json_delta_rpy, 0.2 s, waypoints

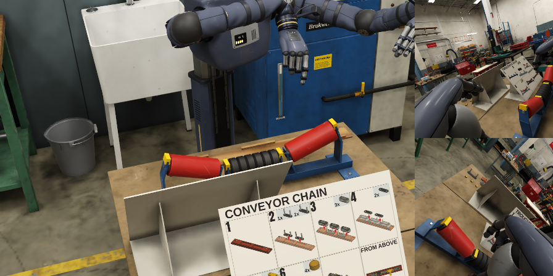R 513 -116 302, 4 -10 -99, 93 -36 8, 47, tips 15 4 125, 15 89 126, 7 44 74, -10 40 66, -21 39 59. L 655 161 336, -9 -62 -78, -50 71 -50, 96, tips 15 12 123, 21 -106 124, 4 -106 125, -13 -107 122, -28 -104 102. Camera 1650 -1204 1079, -71 47 -53, 58 81 -7

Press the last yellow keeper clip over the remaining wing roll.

{"right": {"position": {"x": -12.2, "y": -2.1, "z": 6.9}, "rotation": {"roll": 0.0, "pitch": 0.3, "yaw": 0.0}, "thumb": {"thumb_x": 0.1, "thumb_y": -0.1, "thumb_z": 0.0}, "index": {"index_x": 0.0, "index_y": 0.2, "index_z": 0.0}, "middle": {"middle_x": 0.0, "middle_y": 0.0, "middle_z": 0.1}, "ring": {"ring_x": 0.0, "ring_y": 0.1, "ring_z": -0.4}, "little": {"little_x": -0.4, "little_y": 0.0, "little_z": -0.4}}, "left": {"position": {"x": 0.4, "y": 0.0, "z": -0.2}}}
